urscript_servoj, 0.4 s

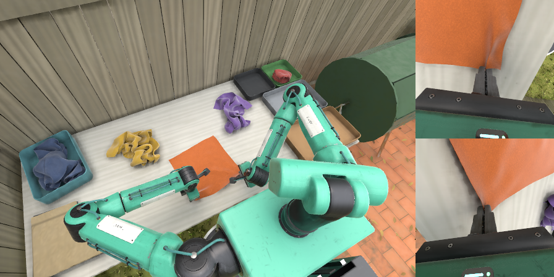R joints 85 22 -130 139 33 -88 39, 361 -116 37, 47 -6 -88, 89 2 46, 2. L joints 71 45 -102 131 63 -81 0, 373 158 38, 0 0 -100, -100 0 0, 2. Torso joints 657. Base. Camera 47 252 1067, 47 -25 -85, -44 -90 2
servoj([1.4888, 0.3922, -2.2673, 2.4227, 0.5819, -1.5336, 0.6850]) # right
rq_move(251) # right
servoj([1.2433, 0.7897, -1.7765, 2.2874, 1.1027, -1.4053, -0.0081]) # left
rq_move(251) # left
set_torso([0.657])
set_base([0.000, 0.000, 0.0000])

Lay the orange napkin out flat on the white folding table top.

servoj([1.4214, 0.4466, -2.2634, 2.4204, 0.5155, -1.4938, 0.6642]) # right
rq_move(253) # right
servoj([1.2104, 0.7843, -1.7974, 2.2714, 1.0559, -1.3855, -0.0035]) # left
rq_move(245) # left
set_torso([0.659])
set_base([0.000, 0.000, 0.0001])
